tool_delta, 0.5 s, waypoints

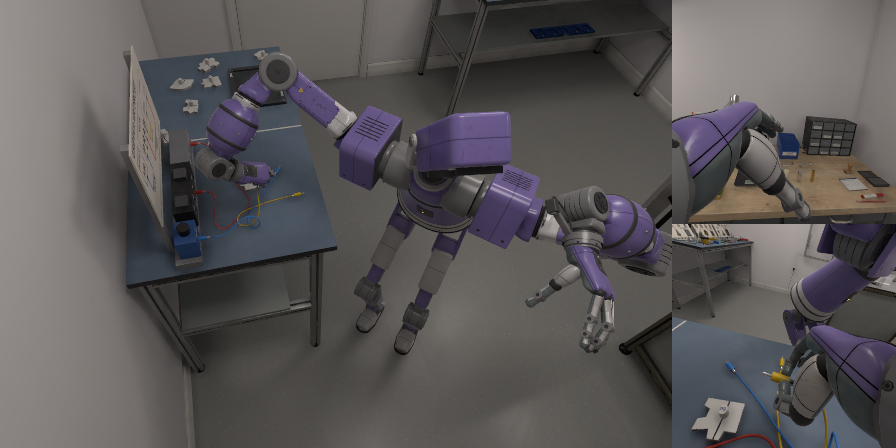R -193 1059 914, -4 92 38, 99 -1 12, 0, tips 17 36 106, 19 56 108, 7 45 63, -10 42 56. L 413 718 317, -54 62 -58, -41 41 81, 96, tips 15 12 123, 21 -106 124, 4 -106 125, -13 -107 122. Base. Camera 1172, 3 81 58, 100 -4 0

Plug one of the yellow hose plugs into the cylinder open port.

R539430517527500437501t502513492i502488492m500500500r500500500 L500500500 B500500500
